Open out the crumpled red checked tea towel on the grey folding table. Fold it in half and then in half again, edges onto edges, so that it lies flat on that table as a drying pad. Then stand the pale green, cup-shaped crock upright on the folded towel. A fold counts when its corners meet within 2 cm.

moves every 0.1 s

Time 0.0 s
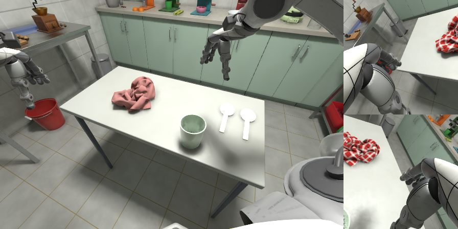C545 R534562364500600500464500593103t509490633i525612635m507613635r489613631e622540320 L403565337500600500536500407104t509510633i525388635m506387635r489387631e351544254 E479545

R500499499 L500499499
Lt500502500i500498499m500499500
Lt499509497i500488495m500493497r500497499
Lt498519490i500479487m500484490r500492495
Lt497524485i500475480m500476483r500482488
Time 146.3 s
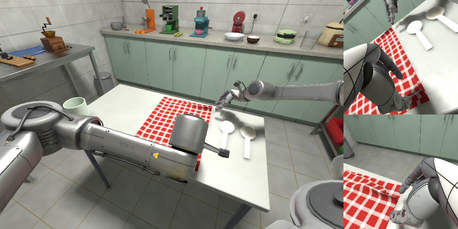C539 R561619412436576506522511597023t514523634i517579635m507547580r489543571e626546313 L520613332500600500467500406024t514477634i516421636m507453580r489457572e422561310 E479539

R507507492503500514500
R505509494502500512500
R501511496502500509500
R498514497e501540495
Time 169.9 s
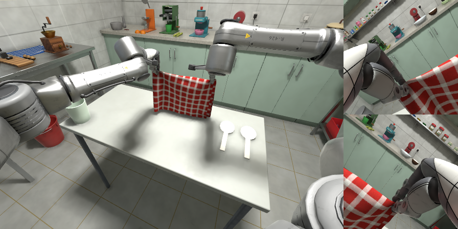C539 R545575402513591540529458586000t516537636i523552635m507548568r489547560e611528326 L481575424514591540471542414000t517458634i518441635m507451568r489454560e415549309 E479539

R498501495t503522493 L498501495t501486495
R497504490t503522493 L497504490t501486495
R495509483501500499500t503522493 L494509483501500500500t501486495
R493513478t503522493 L491514477t501486495
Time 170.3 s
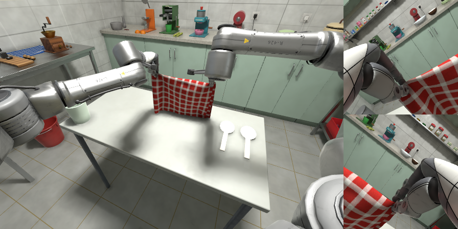C539 R543578398514590541529457586000t516537636i523552635m507548568r489547560e611529326 L479577419514590541471543415000t517458634i518441635m507451568r489454560e411551308 E479539

R491517473501500499500t503522493 L490519473501500499500t501486495
R490520470501500500500t503522493 L489521471501500499500t501486495
R490524468501500500500t503522493 L489524469501500499500t501486495e473522487
R490525469501500499500t503522493 L489525468t501486495e474523485
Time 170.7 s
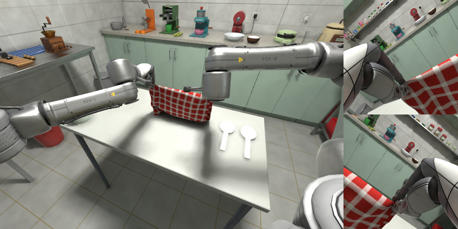C539 R540587386514589543529455585000t516537636i523552635m507548568r489547560e610531329 L475586408514589543472545415000t517458634i518441635m507451568r489454560e399561303 E479539

R490525468501501499500t503522493 L489527468501501500500t501486495e476526484
R489525468501501499500t503522493 L490527468501501500500t501486495
R489526469501500499500t503522493 L489527468501500499500t501486495
R489527469501500499500t503522493e479515518 L489527469501500499500t501486495
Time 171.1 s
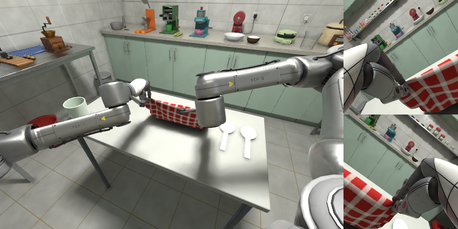C539 R536598373515588544528453584000t516537636i523552635m507548568r489547560e604538335 L471598395515588545472547416000t517458634i518441635m507451568r489454560e389572295 E479539

R489528469501500499500t503522493e472511520 L490528469t501486495
R489528470501500499500t503522493e463503522 L490529470501500500500t501486495
R488528470t503522493e445486525 L490529470501500499500t501486495
R489528470501500499500t503522493e424473526 L490529470501500499500t501486495
